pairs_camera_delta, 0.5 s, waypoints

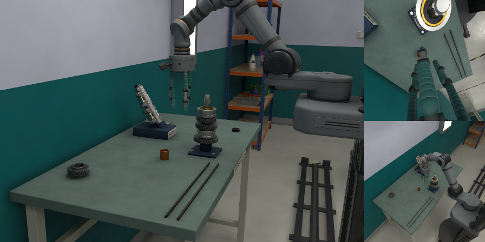R -2 -61 1439, -1 97 25, 99 5 -16, 53. Base. Camera 516, 2 -97 -25

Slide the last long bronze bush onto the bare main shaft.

position x=-66 y=+152 z=+8 rotation rx=+0.3 ry=-0.2 rz=+0.6
